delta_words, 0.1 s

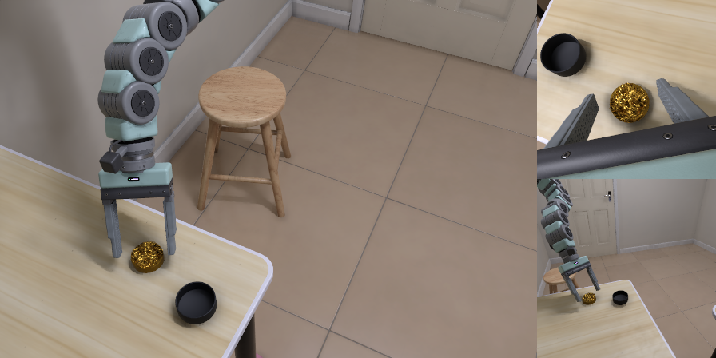R -212 738 487, 4 84 -54, -100 0 -6, 81. Camera 779, 0 75 66, 100 0 0

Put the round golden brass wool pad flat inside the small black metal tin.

R down 4 near 1 tipaway 0 close 3
